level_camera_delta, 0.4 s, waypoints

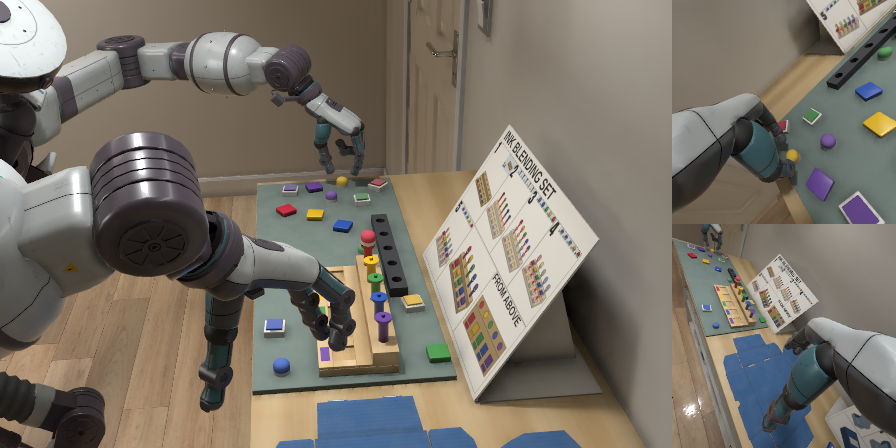R -76 472 596, 0 100 0, 74 0 68, 119, tips 21 -14 152, 30 130 154, 6 130 155. L -6 706 1578, 2 100 0, -97 2 23, 20, tips 21 -30 154, 23 -86 155, 9 -54 92. Base. Camera 763, -1 48 88, 100 3 0

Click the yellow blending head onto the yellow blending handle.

Rt500500500i500500500 L499524499500501500499t500500500i500500500m500500500 B500500500
